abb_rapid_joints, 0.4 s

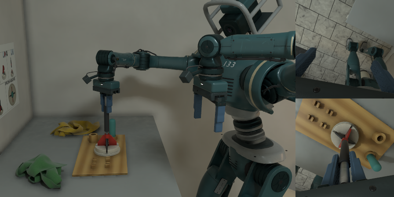R joints 91 36 -82 85 -90 98 -163, 524 -182 1046, 0 0 -100, 54 -84 0, 20. L joints -19 118 39 129 -59 86 -128, 315 272 1128, 0 0 -100, 0 -100 0, 110. Torso joints 429. Base. Camera 723 994 1401, -29 -92 -25, -95 30 1
T_ROB_R: MoveAbsJ [90.8,35.6,-82.1,84.7,-90.3,98.2,-163.3], vmax, fine, tool0;
T_ROB_R: g_MoveTo 20.0;
T_ROB_L: MoveAbsJ [-19.4,117.7,39.1,128.9,-59.2,86.2,-128.2], vmax, fine, tool0;
T_ROB_L: g_MoveTo 110.0;
Set_torso [429.3];
Set_base [0.0,0.0,0.0];

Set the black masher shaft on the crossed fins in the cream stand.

T_ROB_R: MoveAbsJ [89.7,35.7,-82.6,84.8,-91.0,97.1,-163.4], vmax, fine, tool0;
T_ROB_R: g_MoveTo 10.2;
T_ROB_L: MoveAbsJ [-19.5,117.8,39.1,128.8,-59.2,86.1,-128.2], vmax, fine, tool0;
Set_base [-0.1,-0.1,0.0];
